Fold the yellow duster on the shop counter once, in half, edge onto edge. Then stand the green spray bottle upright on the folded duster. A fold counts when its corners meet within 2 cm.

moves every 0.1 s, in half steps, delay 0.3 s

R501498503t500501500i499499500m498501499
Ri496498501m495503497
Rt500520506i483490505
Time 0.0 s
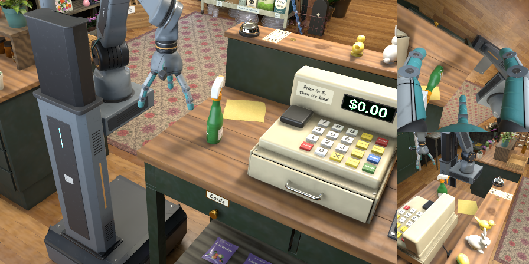C533 R481645519500600500416500554142t500418647i571541647m429541647e442566585

Rt500525507i483490505
Rt500525506i483490504m498501499
Rt500526503i483490502
Rt500524501i483490501
Rt500520500i483490500
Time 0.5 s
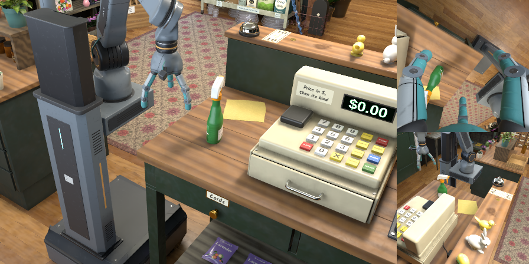C533 R481645519500600500416500554131t500433652i559534650m425543644e442566585

Rt500513498i483490498
Rt500508498i483490497
Rt500507497i484491496
Rt500508496i487493496
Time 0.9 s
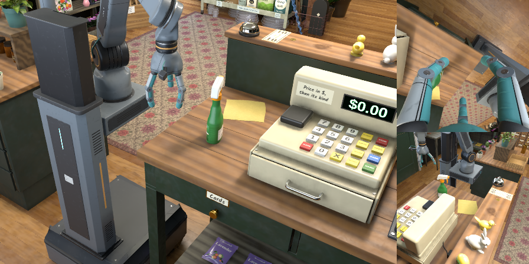C533 R481645519500600500416500554098t500463654i540523652m424544644e442566585

Rt500509495
Rt500508496
Ri498499499
Rt500502499
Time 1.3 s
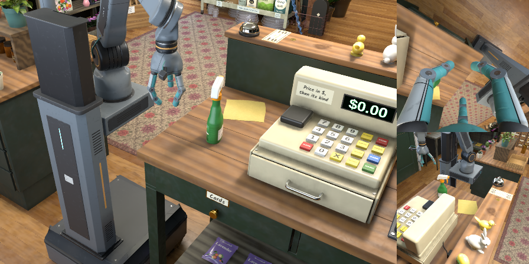C533 R481645519500600500416500554079t500472652i523513649m424544644e442566585

hold
hold
R500498504
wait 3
R500496504500498500500
R501494518500490500500
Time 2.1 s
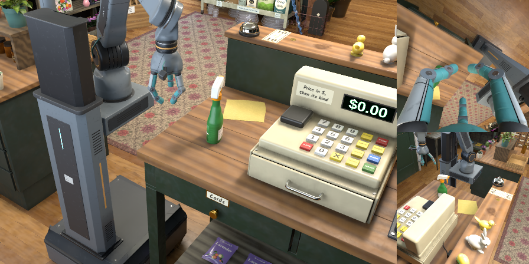C533 R481645519500600500416500554068t500481647i517510647m424544644e442566585

R502490538500480500500
R503486560500466500500
R506482580500456500500
R509478594500446500500
R511478604500440500500
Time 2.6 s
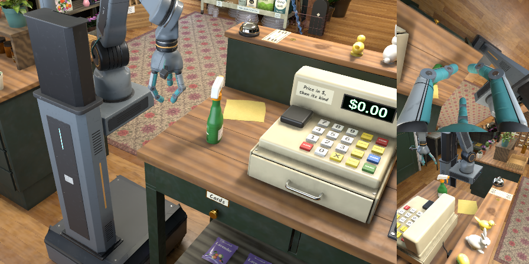C533 R481645521500600500414500550068t500481647i517510647m424544644e441565587

R514478608500436500500
R518480609500436500500
R524484609500436500500
R531488608502436501500
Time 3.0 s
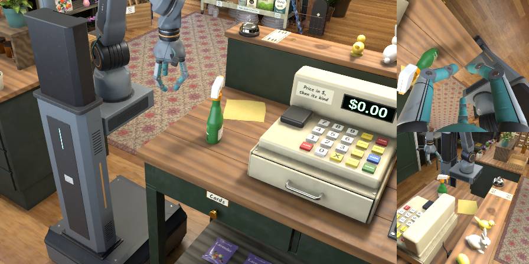C533 R482641535500600500403500524068t500481647i517510647m424544644e437561597

R539494605502436501500
R545500601502436501500
R553506598503436499500
R559512594503436499500
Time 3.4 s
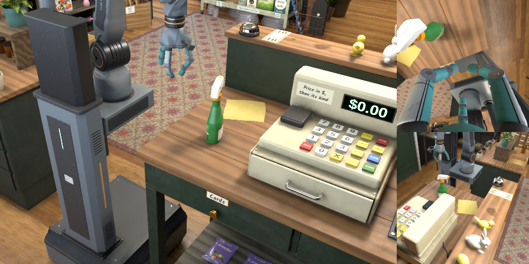C533 R486639553500600499401500486068t500481647i517510647m424544644e432558608

R568518587501436498500
R572526582500436500500
R578532573500436500500
R580538568503436499500
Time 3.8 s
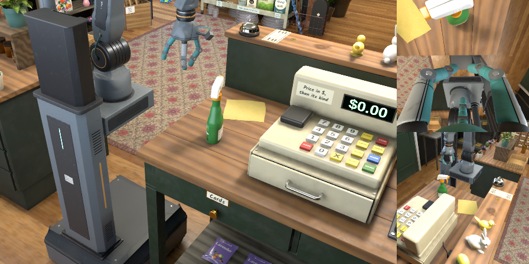C533 R494639570500600500413500451068t500481647i517510647m424544644e432557613

R583542560503436499500
R586546555501436498500
R588548549501436498500
R587552545501436498500
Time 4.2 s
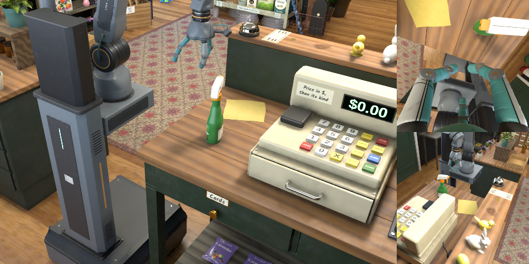C533 R506645583499600499437499422068t500481647i517510647m424544644e438558613

R588554539501436498500
R587556536500436500500
R587558531500436500500
R587560530501436498500
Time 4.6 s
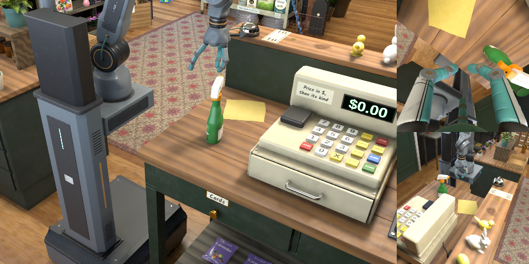C533 R521653591500600500470500405068t500481647i517510647m424544644e451561612

R587564525501436498500
R586566523501436498500
R586566518501436498500
R584568515501436498500
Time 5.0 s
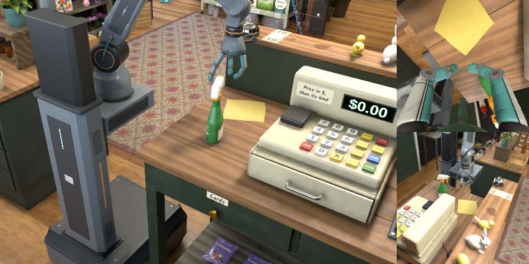C533 R536663597499600500507500400068t500481647i517510647m424544644e466568612

R583570515501436498500
R579572513500436500500
R567566510500442500500
R553558507501452498500
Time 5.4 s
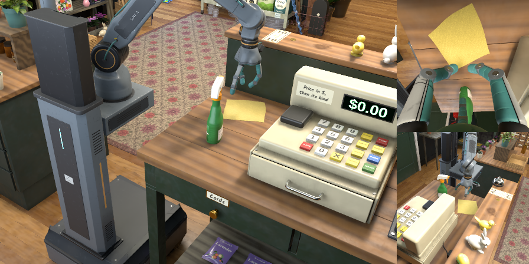C533 R550674600500600500543500410068t500481647i517510647m424544644e480577612

R535544504501464498500
R521534502501476498500
hold
hold
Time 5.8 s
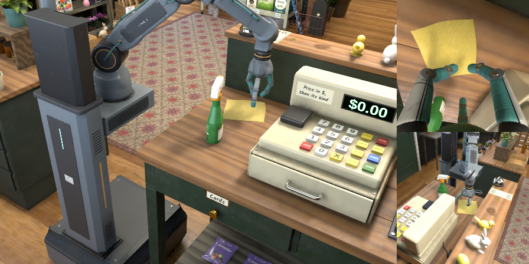C533 R562685602499600500571501430068t500481647i517510647m424544644e492589612

hold
hold
hold
hold
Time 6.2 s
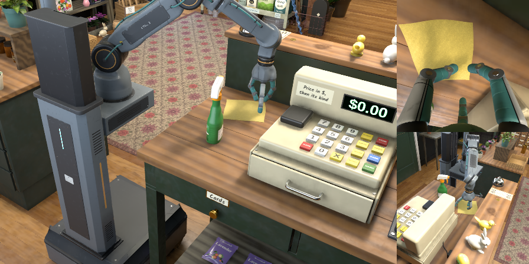C533 R565690602500600500578501438068t500481647i517510647m424544644e495592611

R498498499
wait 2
R501508498
R503518497
R508532497
R510538498
R507540499
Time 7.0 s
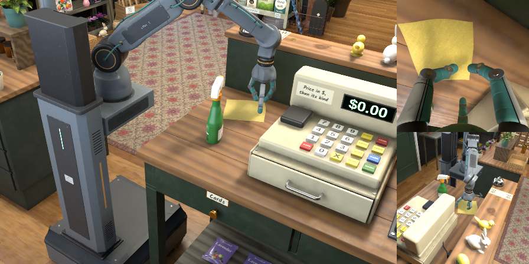C533 R565691602500600500578500438068t500481647i517510647m424544644e495592611

R505540498
R501534498
R500528500
R499518502
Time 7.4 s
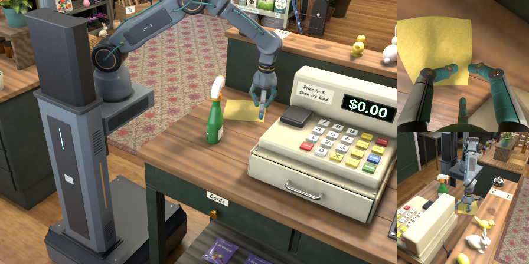C533 R567697601500600500578501438068t500481647i517510647m424544644e498596611

R499510502
R499504502
hold
hold
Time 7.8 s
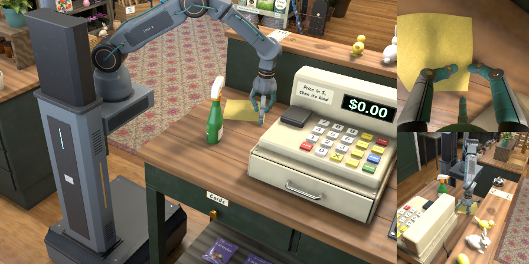C533 R567702601500600500578501438068t500481647i517510647m424544644e500599610

Rt500509500i493496501
Rt500513499
Ri492495500
Ri493496498
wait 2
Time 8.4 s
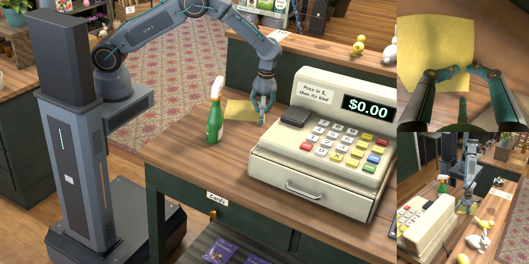C533 R567702601500600500578500438060t500488647i512507647m424544644e500599610

hold
hold
R498500499
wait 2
R497492501
R497486501
R497480501
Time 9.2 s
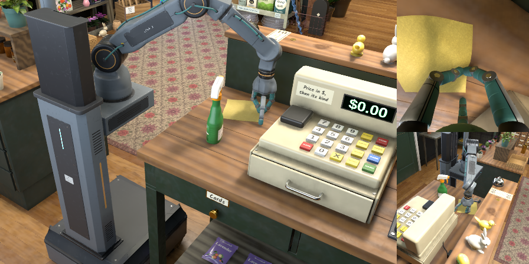C533 R567702601500600500578500438052t500494646i506504646m424544644e500599610

R500478500
R500484500
hold
hold
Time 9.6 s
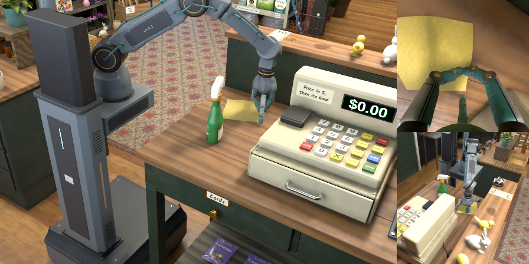C533 R567700601500600500578500438052t500493646i506505646m424544644e500598610

hold
Rt500489500i508504500
hold
Rt500489500i509504500
Ri506503501
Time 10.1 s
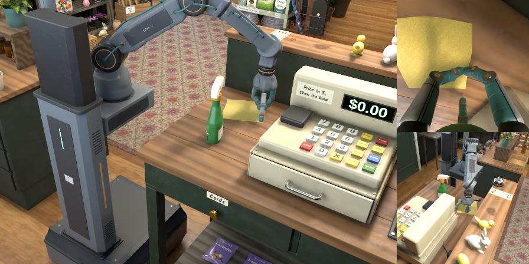C533 R567699601500600500578500438053t500493646i507505646m424544644e499597610

hold
hold
hold
hold
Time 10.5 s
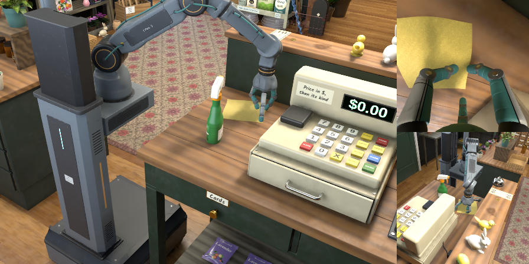C533 R567699601500600500578500438067t500481646i515509646m424544644e499597610

hold
Rt500497500i503502500
hold
hold
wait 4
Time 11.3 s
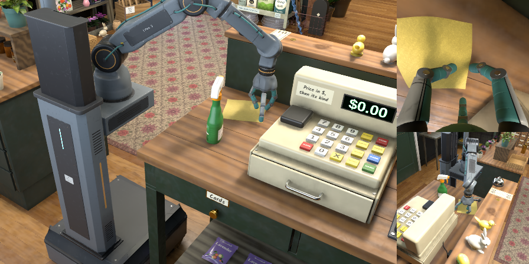C533 R567699601500600500578500438072t500478646i519511646m424544644e499597610

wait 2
R494502500498504499500
R489508495498506499500
R485514494500508500500
R485518494500508500500
R491514496
R494510498
hold
